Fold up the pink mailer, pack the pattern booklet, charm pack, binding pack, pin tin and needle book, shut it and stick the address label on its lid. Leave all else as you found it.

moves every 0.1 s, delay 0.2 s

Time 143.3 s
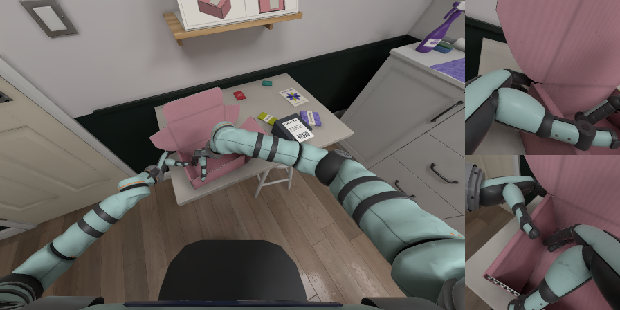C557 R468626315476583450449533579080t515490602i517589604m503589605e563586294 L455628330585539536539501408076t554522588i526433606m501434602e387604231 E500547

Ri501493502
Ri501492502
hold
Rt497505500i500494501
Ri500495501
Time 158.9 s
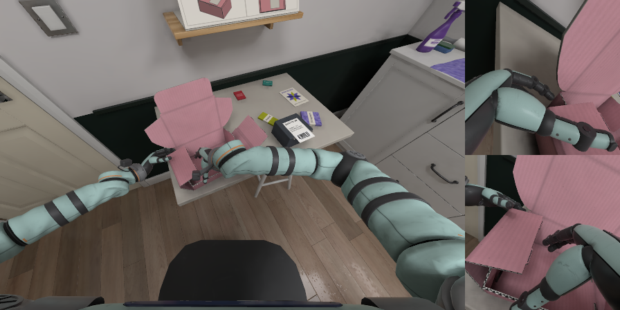C557 R473613312468594487465501594080t512489603i518589604m503589605e571585293 L442626328595518526531468410071t551521591i526440606m501436602e372581238 E500547

R501488498 L488499492
hold
hold
hold
hold
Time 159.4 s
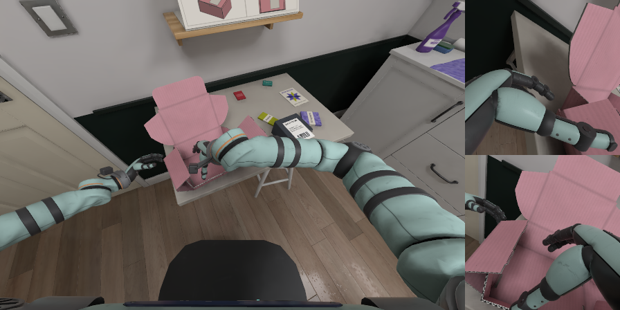C557 R474604311468594487465501594080t512489603i518589604m503589605e571580296 L433626323595518526530468410071t551521591i526440606m501436602e368573235 E500547

R501499499
L501499499
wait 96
Lt490503502i495493499m502497503
hold
Li494494499
Li496497500
hold
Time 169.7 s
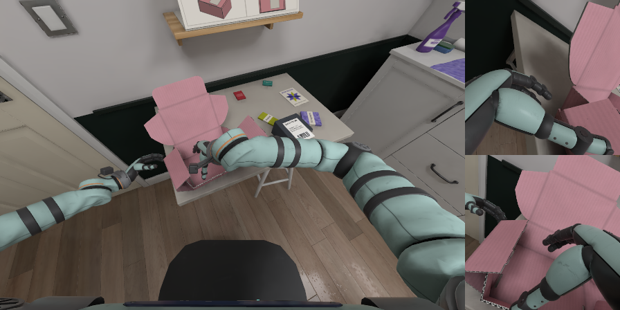C557 R474605311468594487465501594080t512489603i518589604m503589605e571580296 L433626323595518526530468410077t544523593i522435605m502433605e368573235 E500547

hold
hold
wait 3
R501499497504502501500 L501499502505505503500
R502499495508503502500 L500500505509510505500
R502499495509503502500 L500499505511512505500
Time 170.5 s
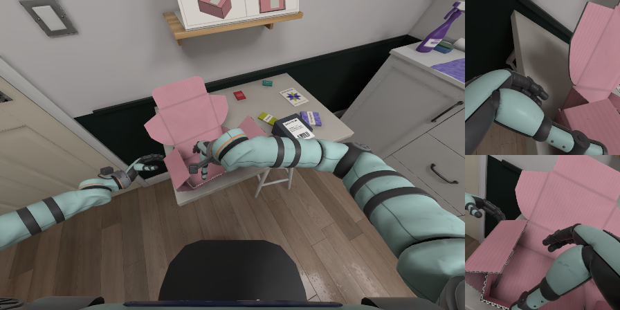C557 R474605311468594488465500594080t512489603i518589604m503589605e571580296 L433626323595518525530469410079t541524593i518432605m503433605e368573235 E500547

R502499496509503502500 L499499505511513506500
R502499495509504502500 L499499504511513506500
R502500495508504502500 L499499504511512506500
R501499495509503502500 L499499504510512506500
R502500495509503501500 L499499504511512506500
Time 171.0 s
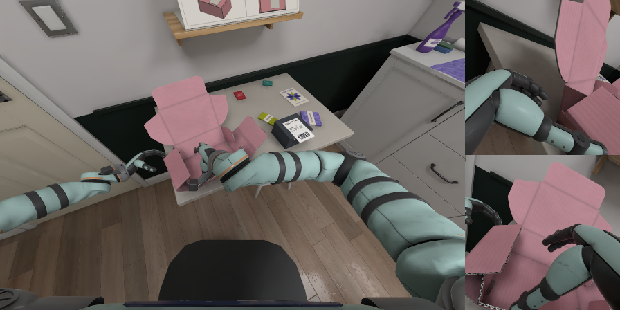C557 R475605309464593506472483594080t512489603i518589604m503589605e571585293 L432627325597525507509491401079t541524593i518432605m503433605e369570245 E500547

R502500495509503501500 L500500505512510506500
R501501494509503502500e498507496 L500501506513508506500
R501501494509503502500 L500502505514507506500
R502501495509503502500 L501502505515506506500
R502501496509503502500 L501502505515505507500
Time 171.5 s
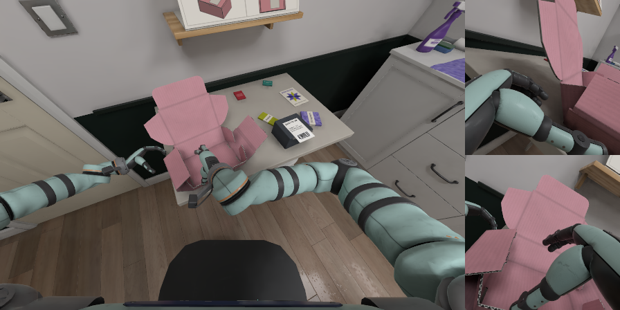C557 R475605307462589524478466592080t512489603i518589604m503589605e569590290 L431629328593536495489514402079t541524593i518432605m503433605e372572252 E500547

R501502496508503502500 L501501505515505507500
R502505496508503501500 L501501505515506506500
R502507496508503501500 L503502506514507505500
R501510497508503502500e499505496 L512501511510510503500
R501513497508502502500e499504497 L521499517506513502500
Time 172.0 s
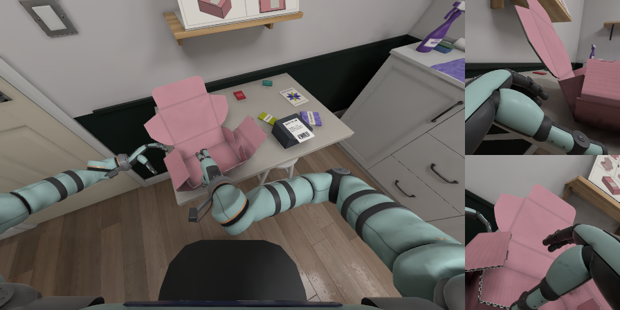C557 R476607306462583540484451586080t512489603i518589604m503589605e569595287 L431631331588548497475540412079t541524593i518432605m503433605e375577255 E500547

R502514497507502501500e500505496 L525500519503515502500
R502514498506502501500 L524499517502514502500
R501508498504501501500 L515498509502508501500
L505498502
hold
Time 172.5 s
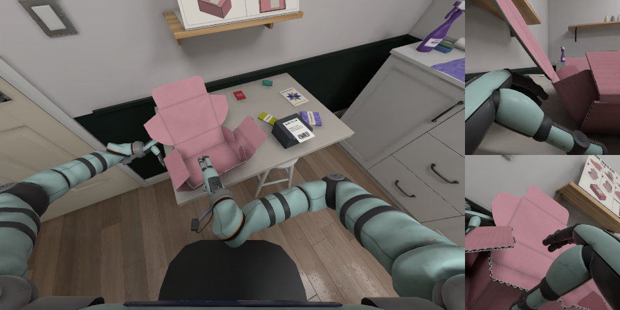C557 R476615305461576552489440579080t512489603i518589604m503589605e568599283 L441632339584551481454547425079t541524593i518432605m503433605e387581270 E500547

hold
hold
hold
hold
hold
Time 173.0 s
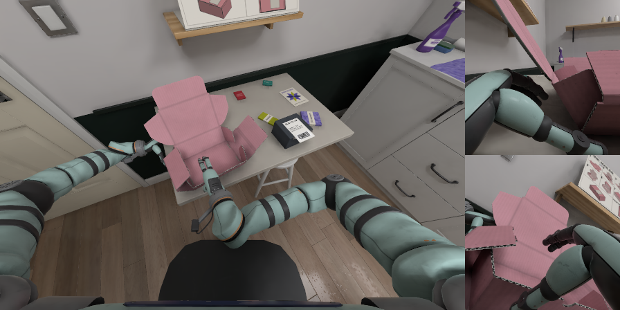C557 R476615305461576553489440579080t512489603i518589604m503589605e568599283 L442632340584551480454547425079t541524593i518432605m503433605e388582272 E500547

hold
hold
R501499499
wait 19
R498498503499500500500 L505497494500501499500
R496497508498499500500 L508496490500501497500
R495496510497499500500 L509496488500501496500
R495496511497499499500 L509495488500501497500
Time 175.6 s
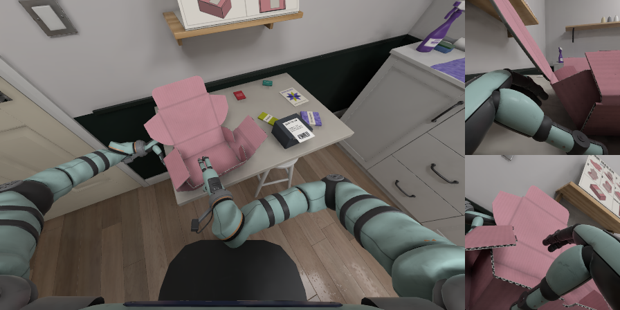C557 R475615305461576552489440580080t512489603i518589604m503589605e567599283 L442632339584551480453547425079t541524593i518432605m503433605e388582271 E500547

R495497510497499499500 L509496488500501497500
R495497510497499500500e496490508 L510497488500501496500i500501500
R496498507500500500500t501502501e496492507 L508498490500497498500i499501500
R498500503502501500500 L505499492499493500500i500502500
R499499500502501501500t502504501 L503499494499495501500t501499501i500503500
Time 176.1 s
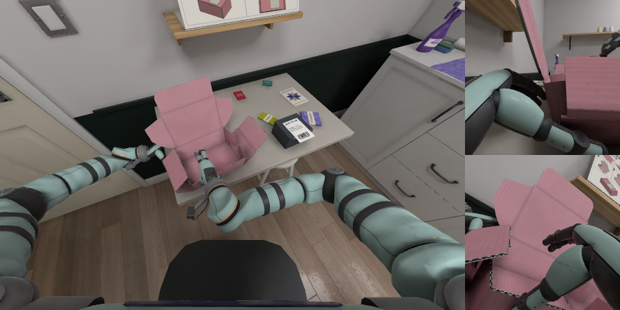C557 R472614312461580546487445583080t512487602i518589604m503589605e566595287 L447631333587545479456550426079t541524593i518432605m503433605e386583268 E500547

Lt504496501i501504500
R501499500t502505502 Lt506496501
L502499499500500500500t507497499i502504500
Rt502506502 Lt506498498i502503500
Rt501506502 Lt505499498
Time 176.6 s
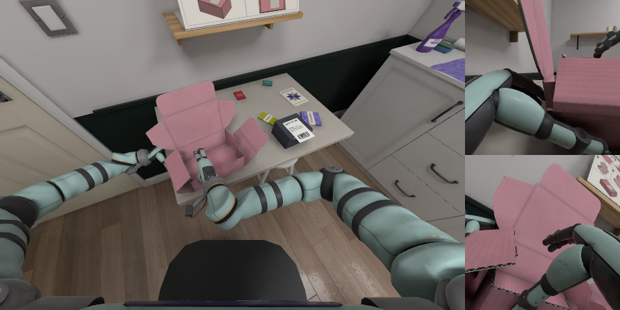C557 R471614312461579548488444582080t512487602i518589604m503589605e565595288 L448631331588545484461549422077t543522594i517433605m503433605e383583264 E500547

Rt501507502 Lt501500500i501502500
Lt492501503i500501499
Lt490501503i498500499
Lt489501503
Lt492500502i498501500
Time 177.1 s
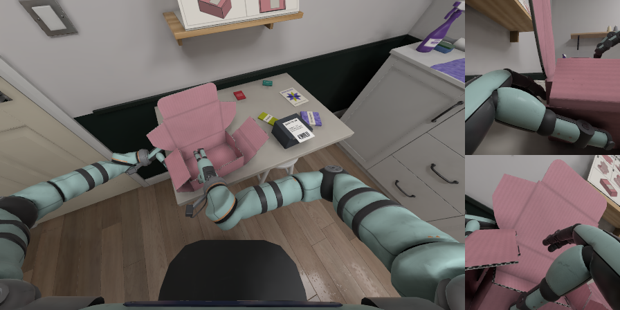C557 R471614312461579548488444582080t513489603i518589604m503589605e565595288 L448631331588545485461549422074t548519594i519433605m503433605e383583263 E500547

Rt500504501 Li499501501
Li500502501
Rt499503501 Li502503501
L501498499i503504501
Li504505501
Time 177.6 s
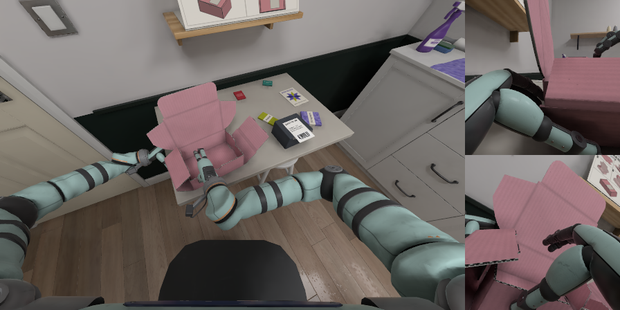C557 R471614313461578548488444582080t514491604i518589604m503589605e565595288 L448631331588545484461549422076t536520597i516431605m503433605e383583264 E500547

Li503504500
L501498498500500500500i502503499
Li500499498
Li498496498
Rt501504501 Li496495497
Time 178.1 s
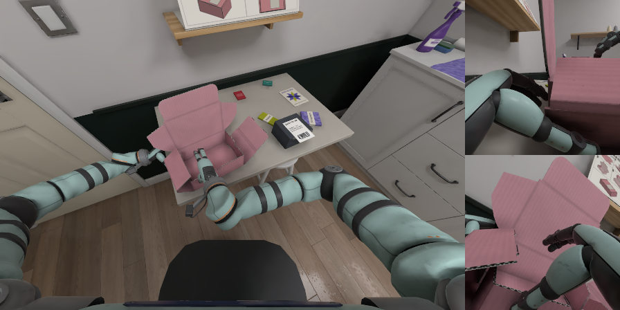C557 R471614312461579548488444582080t512489603i518589604m503589605e565595288 L448631331588545484461549422074t536520597i520434606m503433605e383583263 E500547

Li496496498
Li497499500
Rt501501500 Li500504502
Li503509503
Rt501500499 Li505509502
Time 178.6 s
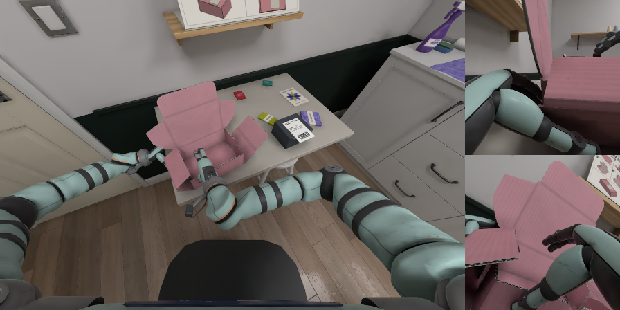C557 R471614313461578548488444582080t513492604i518589604m503589605e565595288 L448631331588545484461549422077t536520597i515429603m503433605e383583263 E500547

Li506509502
Rt501503500 Li505508501
Rt501504501 Li503504500
Rt501505501 Li500499498
Rt501505501 Li495491498
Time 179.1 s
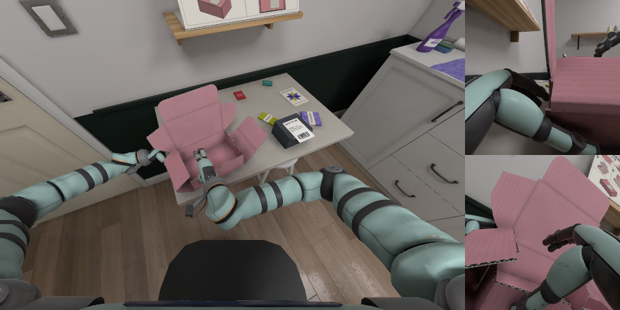C557 R471614312461579548488444582080t513490602i518589604m503589605e565595288 L448631331588545485461549422073t536520597i521437607m503433605e383583263 E500547

Rt500506501 Lt503500499i494491497
Rt500503501 Lt504500499i493491497
Rt500501500 Lt501500500i493495497
Lt498500501i497499500
Li502505502
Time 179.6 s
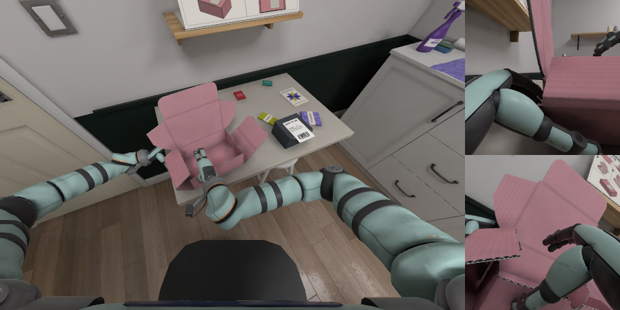C557 R471614313461578548488444582080t513494603i518589604m503589605e565595288 L448631331588545484461549422077t538520596i515429604m503433605e383583263 E500547

Li507508503m501500500
Li507509503
Li506509502
Li505511501
Li503509500
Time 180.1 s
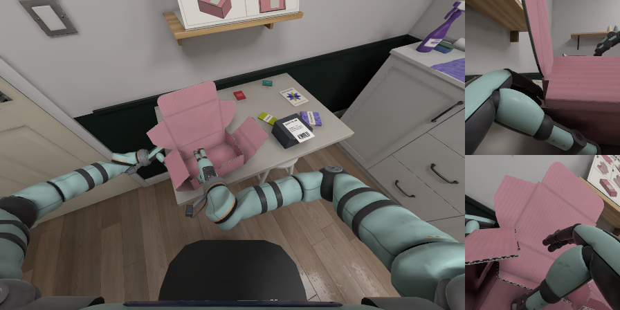C557 R471614312461578548488444582080t513493603i518589604m503589605e565595288 L448631331588545485461549422076t536520597i516430605m503433605e383583263 E500547

Li500505498
Li496494498
Li494491498
Lt504500499i493491497
Lt501500499i492492496
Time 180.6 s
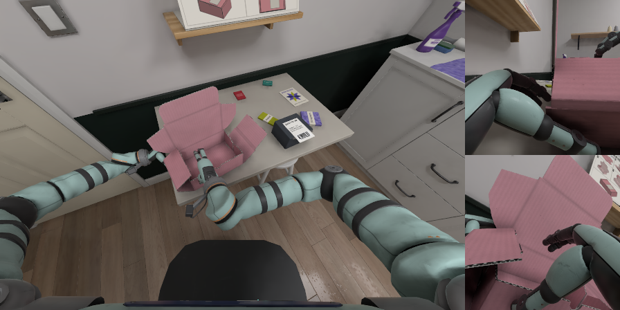C557 R471614312461579548488444582080t513492603i518589604m503589605e565595288 L448631331588545485461549422073t536520597i520437606m503433605e383583263 E500547

Li496495498
Lt498500500i501500501
Li504504503
Li507509503
Li507509503
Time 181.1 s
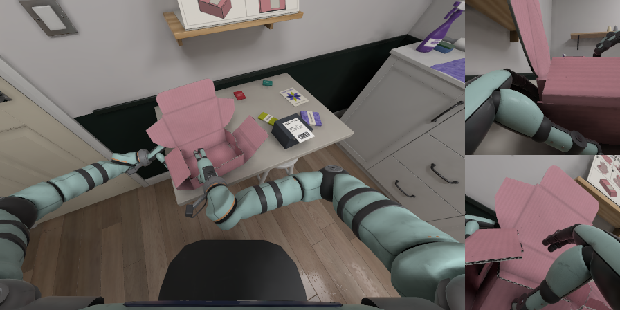C557 R471614313461578548488444582080t513493603i518589604m503589605e565595288 L448631331588545484461549422079t537520597i513427603m503432605e383583263 E500547

Li506510502
Li504511501
Li501508499
Li498501498
Li494491497
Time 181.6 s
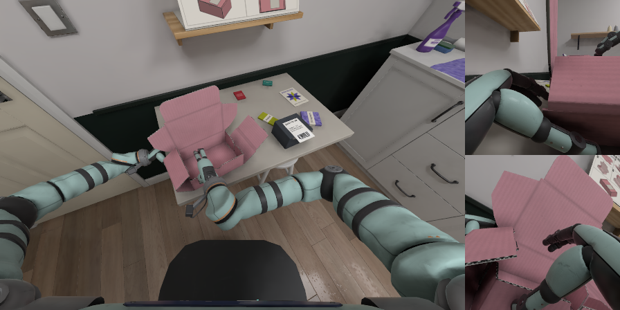C557 R471614312461579548488444582080t513492603i518589604m503589605e565595288 L448631331588545485461549422074t536520597i521436607m503432605e383583263 E500547

Lt504500499i494491497
Lt505500499i493491497
Lt502500500i494493498
L502498499499497500500t498500501i498498501
L503498498497494499500t496500501i504505503
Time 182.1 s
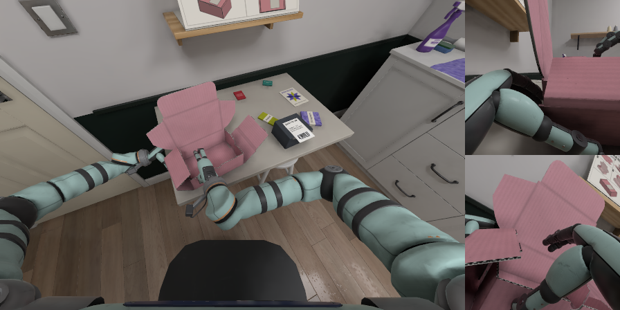C557 R471614313461578548488444582080t513493603i518589604m503589605e565595288 L448631331588545484461549422077t539520596i515429603m503432605e383583263 E500547

L503497496495492498500i507508503
L503497496495492498500i507509503
L503497496495491498500t501500500i506512501
L504497496494489497500t507500498i504513499
L504497496494487497500t508500498i501509498
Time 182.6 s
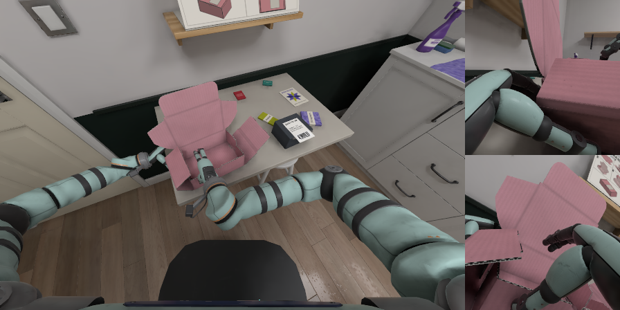C557 R471614312461578548488444582080t513493603i518589604m503589605e565595288 L449631331590542491471545415077t536520597i518431606m503432605e380584259 E500547

L504497496494487497500t509499497i498501498
L505497496493487496500t508499497i494494498
L506497496492485495500t508499497i494491497
L506498496494487495500i493489497
L504498496497491495500t504499499i493491498
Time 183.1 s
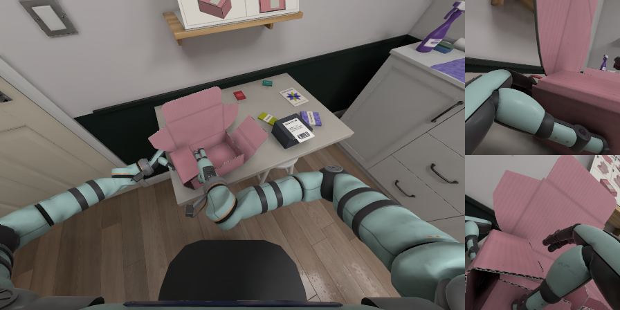C557 R471614313461579548488444582080t513493603i518589604m503589605e565595288 L451630330593537508495534406074t545520594i519436605m503432605e378587249 E500547

L503498498499494496500t503499499i497496501
L502498499t502499500i504507503
Rt502501500 Lt502499499
Lt503499499i506513502m501502500
Lt506499497i505515500
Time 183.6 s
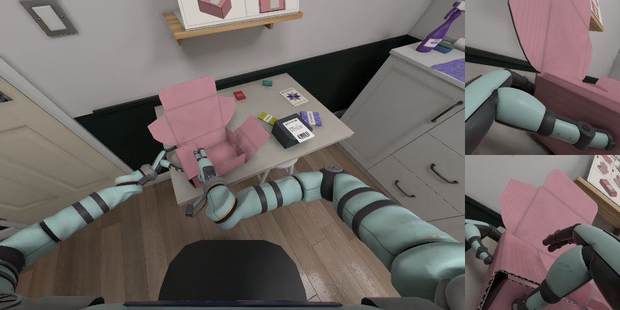C557 R471614313461578548488444582080t512493603i518589604m503589605e565595288 L452629330593531520511528405079t551520592i514425604m503431605e380594241 E500547

Lt507498497i504517499
Lt507498497i501515497m500499500
Li498509497
hold
R500499500501500500500
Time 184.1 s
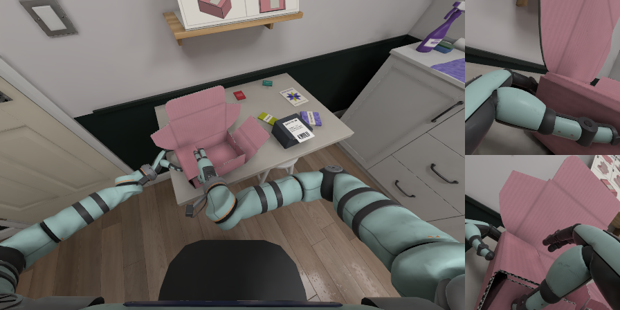C557 R471614312461579548488444582080t513492602i518589604m503589605e565595288 L452629330593531520511528405072t557520589i521438606m504433605e380594241 E500547

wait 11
Rt502501500
hold
hold
Rt502502501
hold
hold
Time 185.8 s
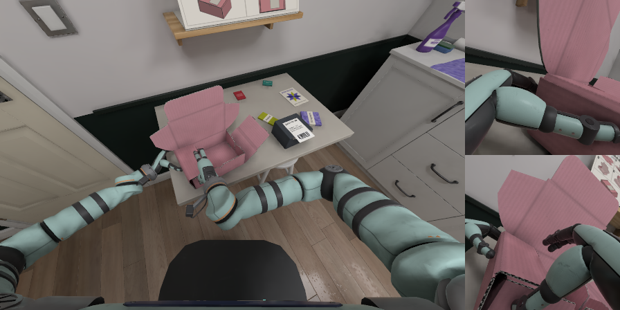C557 R471614312461579548487444582080t513492602i518589604m503589605e565594288 L452629330593531520511528405072t558520588i519439604m504432605e380594241 E500547

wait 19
Rt501503500
hold
hold
hold
hold
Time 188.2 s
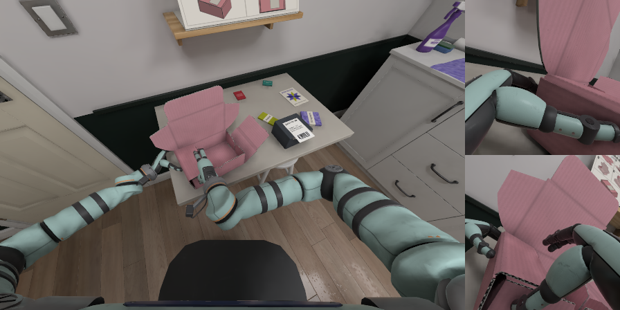C557 R471614312461579548487444582080t513492602i518589604m503589605e565594288 L452629330593531520511528405072t558520588i519439604m504432605e380594241 E500547

hold
R499500503499500500500 L502500497
R499502505498499500500 L503501496
hold
Rt502503501 L503499497i498494501
L504499497501499500500t504498498i497491501
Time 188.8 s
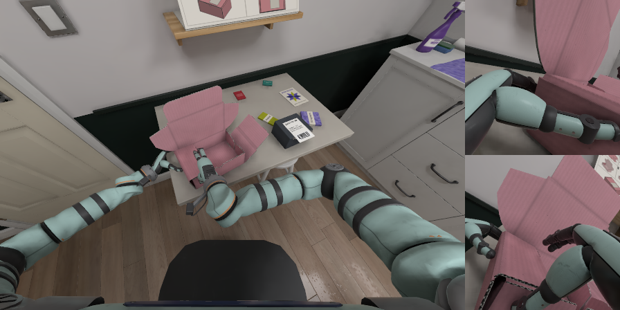C557 R471615313461580546486446583080t513491602i518589604m503589605e565594289 L452630330593531520511528405072t559519588i519438604m504432605e380594241 E500547

L504499498502497499500t505498498i496490501
L504499498502495499500i497494501
R500499499 L503498498501494500500t504499499i500500501
L502499498500495500500t504498498i502505500m500502500
Lt504499498m500504500
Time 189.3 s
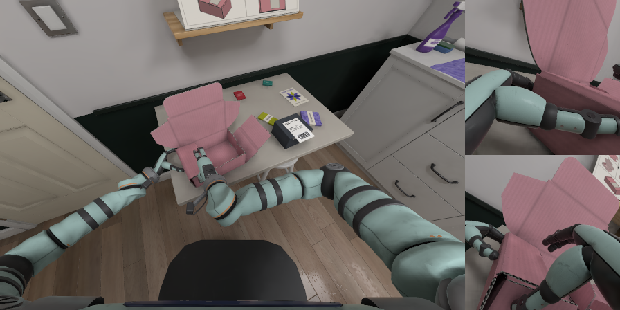C557 R471615314461580546486445583080t513492603i518589604m503589605e565593289 L453630329592529526517530406078t564518586i515425606m504431605e383598238 E500547

Lt502500498i501504500m500506499
Lt503499498
hold
hold
hold
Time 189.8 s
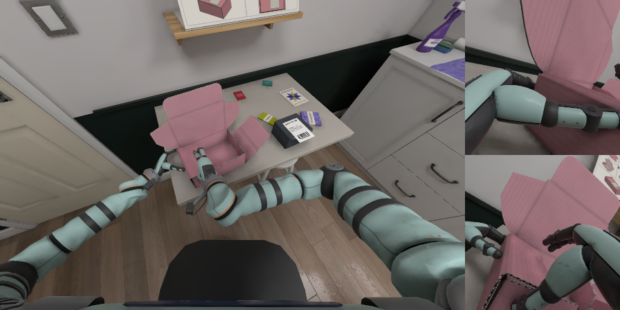C557 R471615314461580546486446583080t513492603i518589604m503589605e565593289 L453630329591529529520530407074t568517584i516427606m503433605e384600235 E500547

hold
hold
hold
hold
hold
Rt501502500
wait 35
Rt500502500
hold
hold
Rt501501500
hold
R501499500500501500500
R501500501495502500500 L501498499502500501500
R501502503489503499500 L501498499504499502500
